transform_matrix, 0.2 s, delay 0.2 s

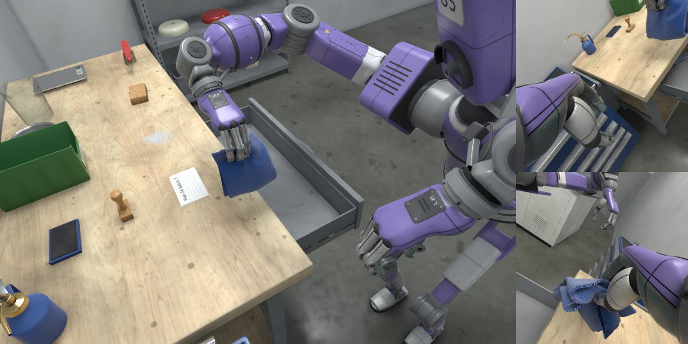R 533 -227 317, 1 25 -97, 0 97 25, 6, tips 15 38 124, 21 59 125, 5 59 125, -13 53 122. L 450 127 326, 0 0 -100, -91 42 0, 38, tips 15 -20 124, 21 -73 125, 4 -73 125, -12 -74 122. Camera 715 290 767, -28 -67 -69, -88 47 -10
right matrix: -1.000 -0.001 0.007 0.533 0.001 0.967 0.254 -0.227 -0.007 0.254 -0.967 0.317; gripper: 0.006; thumb: 0.015 0.038 0.124; index: 0.021 0.059 0.125; middle: 0.005 0.059 0.125; ring: -0.013 0.053 0.122
left matrix: -0.425 -0.905 -0.001 0.450 -0.905 0.425 0.000 0.127 0.001 0.001 -1.000 0.326; gripper: 0.038; thumb: 0.015 -0.020 0.124; index: 0.021 -0.073 0.125; middle: 0.004 -0.073 0.125; ring: -0.012 -0.074 0.122

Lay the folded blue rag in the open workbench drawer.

right matrix: -1.000 0.004 0.001 0.441 0.004 0.928 0.372 -0.233 0.000 0.372 -0.928 0.289; gripper: 0.000; thumb: 0.021 0.076 0.102; index: 0.020 0.036 0.114; middle: 0.005 0.046 0.119
left matrix: -0.425 -0.905 0.000 0.450 -0.905 0.425 0.001 0.126 -0.001 0.001 -1.000 0.326; index: 0.021 -0.073 0.126; ring: -0.013 -0.073 0.122
